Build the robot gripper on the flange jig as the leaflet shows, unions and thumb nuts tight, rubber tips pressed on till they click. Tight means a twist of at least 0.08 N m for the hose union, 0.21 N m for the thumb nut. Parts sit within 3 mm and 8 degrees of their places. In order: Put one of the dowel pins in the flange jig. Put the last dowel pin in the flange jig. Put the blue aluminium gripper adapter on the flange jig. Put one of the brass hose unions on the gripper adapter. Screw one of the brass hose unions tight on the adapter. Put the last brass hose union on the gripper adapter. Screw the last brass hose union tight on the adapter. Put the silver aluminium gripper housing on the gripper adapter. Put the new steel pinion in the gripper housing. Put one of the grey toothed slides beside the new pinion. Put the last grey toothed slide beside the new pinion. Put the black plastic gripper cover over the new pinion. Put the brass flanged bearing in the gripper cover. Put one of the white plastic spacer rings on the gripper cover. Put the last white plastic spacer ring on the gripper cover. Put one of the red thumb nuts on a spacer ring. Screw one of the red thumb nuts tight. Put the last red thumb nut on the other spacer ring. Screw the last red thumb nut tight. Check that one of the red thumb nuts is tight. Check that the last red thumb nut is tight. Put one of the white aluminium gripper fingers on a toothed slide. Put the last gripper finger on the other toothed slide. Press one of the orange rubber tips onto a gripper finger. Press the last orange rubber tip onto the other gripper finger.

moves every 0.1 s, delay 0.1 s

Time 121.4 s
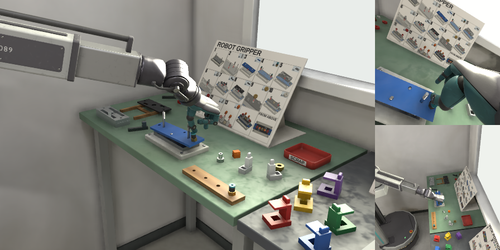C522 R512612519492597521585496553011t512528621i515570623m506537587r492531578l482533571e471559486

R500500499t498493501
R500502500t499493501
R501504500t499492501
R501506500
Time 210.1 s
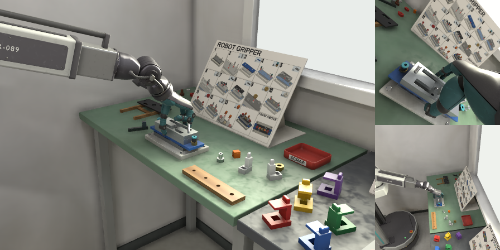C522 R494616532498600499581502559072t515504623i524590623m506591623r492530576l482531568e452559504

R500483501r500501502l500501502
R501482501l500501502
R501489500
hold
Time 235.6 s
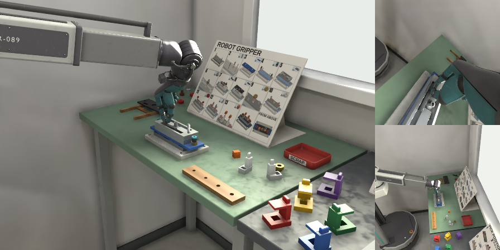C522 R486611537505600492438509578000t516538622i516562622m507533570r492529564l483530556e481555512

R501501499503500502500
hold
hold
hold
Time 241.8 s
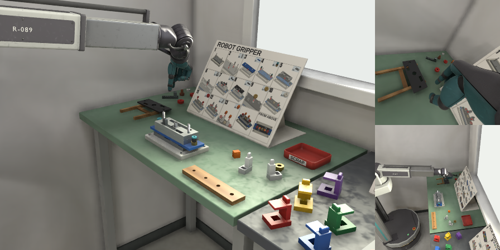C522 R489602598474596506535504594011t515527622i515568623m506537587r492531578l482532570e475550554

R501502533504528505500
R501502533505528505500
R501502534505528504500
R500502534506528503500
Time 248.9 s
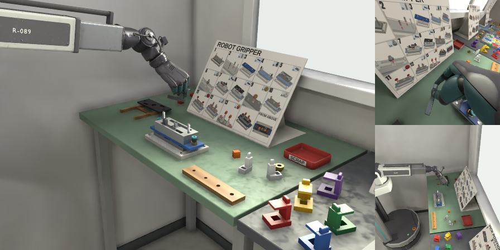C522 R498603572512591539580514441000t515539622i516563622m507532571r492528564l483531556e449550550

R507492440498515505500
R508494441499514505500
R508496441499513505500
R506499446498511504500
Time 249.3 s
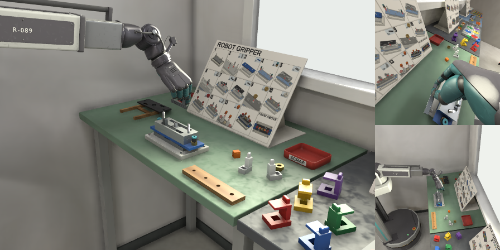C522 R500600546513593535565519426000t515539622i516563622m507533570r492528564l483531556e452546534

R505501452498509503500
R504507462499507503500
R504512470500505502500
R503516484499503501500
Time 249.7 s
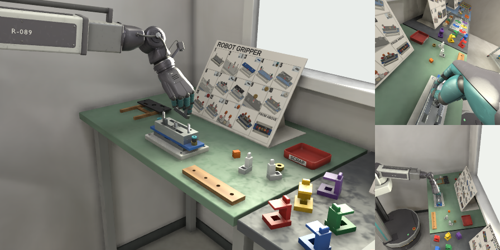C522 R502603529513593533556521420000t515539622i516563622m507533570r492528564l483531556e455547522

R502516496
R502510501
hold
hold
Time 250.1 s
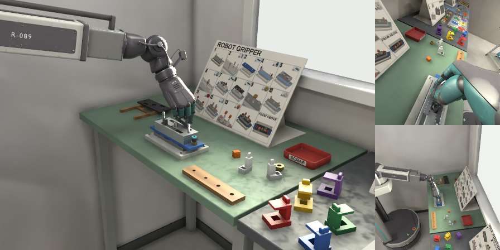C522 R502607527513594532555520419000t515539622i516563622m507533570r492528564l483531556e456551521

hold
R500500501
hold
R500500502
hold
R500500501
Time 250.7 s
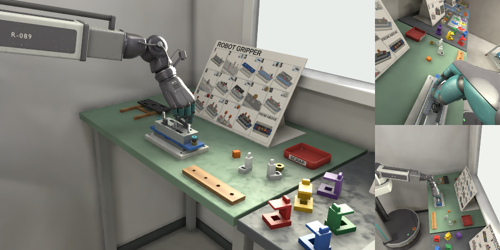C522 R502607528513594532555520419000t515539622i516563622m507533570r492528564l483531556e455551522

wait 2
R501501500500499500500
R501501500499497501500
R501501500
R501501500
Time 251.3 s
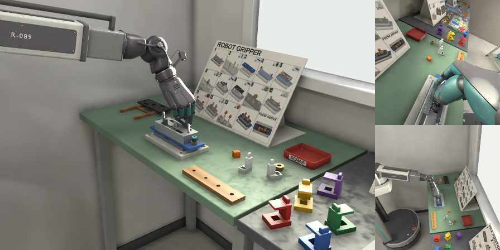C522 R502608528511594532557520420000t515539622i516563622m507533570r492528564l483531556e456551521

R501502501
hold
R502501501
R502501501
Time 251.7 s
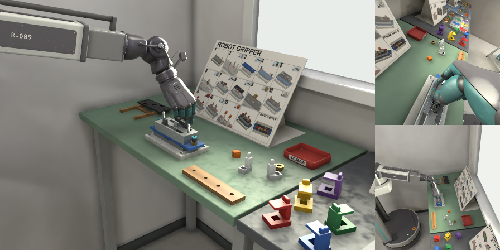C522 R503608528511594532557520420000t515539622i516563622m507533570r492528564l483531556e456552522

R502501502
R501501502501500499500
R499502499504501494500
R496502497508502489500
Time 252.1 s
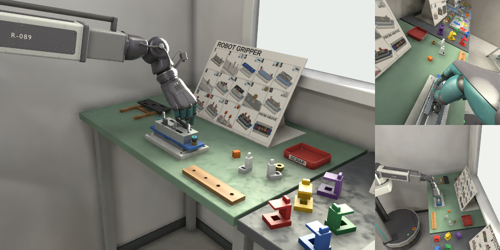C522 R503609528513593533557520421000t515539622i516563622m507533570r492528564l483531556e455553521

R494503496510503487500
R494503497510503487500
R497502499507502491500
hold
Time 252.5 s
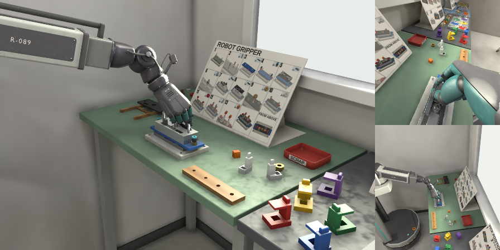C522 R501610527531584544558520421000t515539622i516563622m507533570r492528564l483531556e445557515

hold
R500501500501500498500
R499502500501500495500
R498503501499500495500
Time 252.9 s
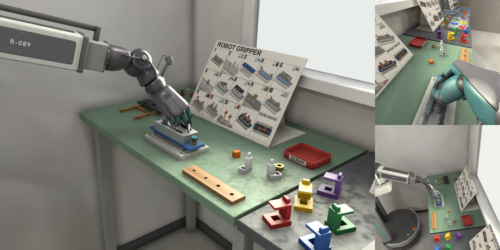C522 R501610527534582546558520421000t515539622i516563622m507533570r492528564l483531556e443558514

R499502502498500496500
R499503502497500497500t502514494i501491498
R499503502496500497500
R499503502496500497500
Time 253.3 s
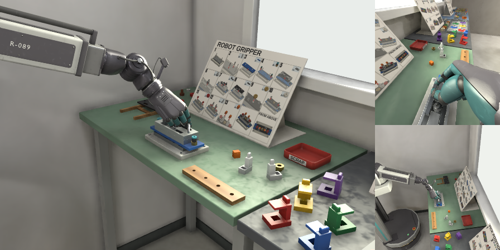C522 R501611527539582543559513421000t515539622i516563622m507533570r492528564l483531556e441561516

R500502502496500497500
R500501502497500498500
R500501502497501498500
R500501501
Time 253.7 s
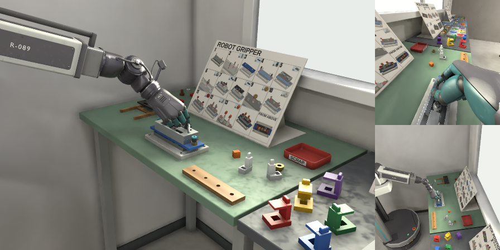C522 R501612528542582538560507420000t515539622i516563622m507533570r492528564l483531556e440563518

hold
hold
Rt502507498i501495499r500500499
Rt500499500i500499500r500500501
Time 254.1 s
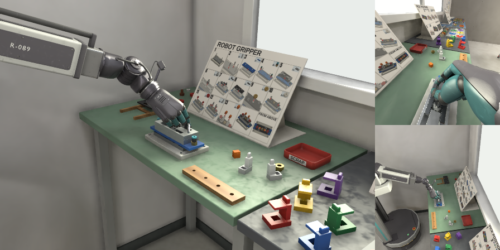C522 R501612528543582537559505420000t515539622i516564622m507533570r492528564l483531556e439563519

Ri499500500r499500500
Ri500501500r500500499
Rt500500499r500500499
Rt500499500i500501500
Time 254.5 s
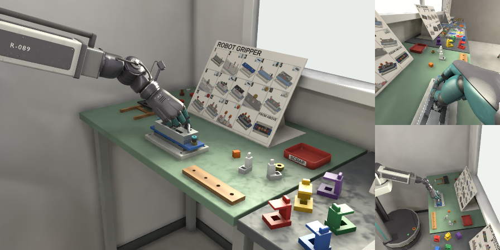C522 R501612528543582537559505420000t515537622i515565623m507533570r492528565l483531557e439563519

Rt500495500i499505500m500500501r500500501
Rt500490500i499506500m500502505r500501506l499501504
Ri500504500m500502510l499500506
Ri500501500m500501506r499502508l500500510
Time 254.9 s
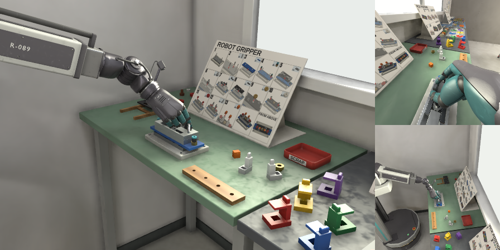C522 R501612528543582537559505420008t515529622i515570623m507534575r492529569l482532560e439563519

R500497500m499502509r499502507l500501507
R500491500r499502506l500501504
R501485501i500499500m500501506l500501502
R502482501i500498500m500501503l500500504
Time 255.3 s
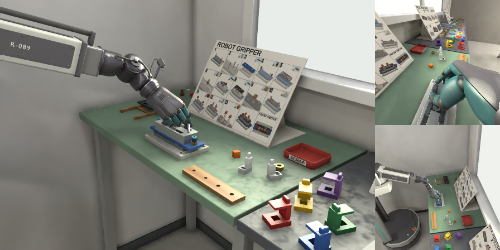C522 R500608528543582537559505420010t515527622i515570623m506535584r491531577l482532567e439560519

R501485500m500501502
R501493500m500501502l500500502
hold
hold
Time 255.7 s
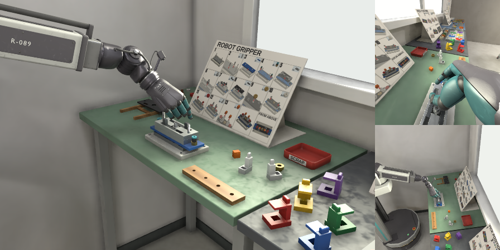C522 R501604528543582537559505420010t515527622i515568623m506536587r491532578l482532570e439557518

hold
R500496501
R501492501
R501493500
hold
